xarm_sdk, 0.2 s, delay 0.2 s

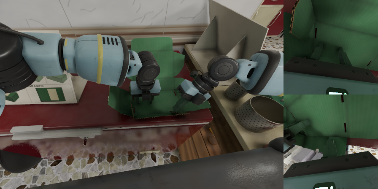R 412 -187 41, -11 50 -86, -8 -86 -50, 0. L 483 -63 15, 6 0 -100, -5 -100 0, 49. Base. Head -8 52. Camera 204 -10 428, 61 -9 -79, -14 -99 0
right.set_servo_cartesian([412.4, -186.7, 41.4, -150.0, 7.7, -0.8])
right.set_gripper_position(0)
left.set_servo_cartesian([482.9, -63.1, 15.2, 179.9, -3.4, -2.7])
left.set_gripper_position(379)
base.move(0.0, 0.0, 0.0)
head.move(-8.1, 52.1)

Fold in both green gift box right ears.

right.set_servo_cartesian([430.1, -208.4, 52.5, -149.9, 7.8, -0.8])
left.set_servo_cartesian([481.8, -63.8, 4.2, 179.8, -3.2, -2.7])
base.move(-0.1, 0.0, 0.0)
